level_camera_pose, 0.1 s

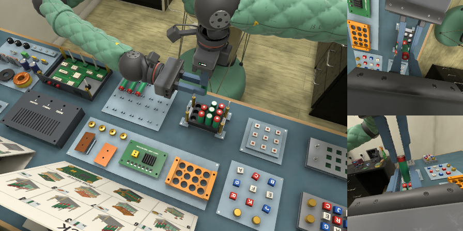R 71 541 416, 93 0 -37, -37 -1 -93, 23. L 76 500 414, -1 100 0, 37 1 93, 17. Base. Camera 698, -1 86 52, 100 1 0
R518635354593500463463499407023 L519625353499600500537501593017 B500500500

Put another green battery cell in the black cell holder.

R517635354593500463463499407032 L519625353499600500537501593000
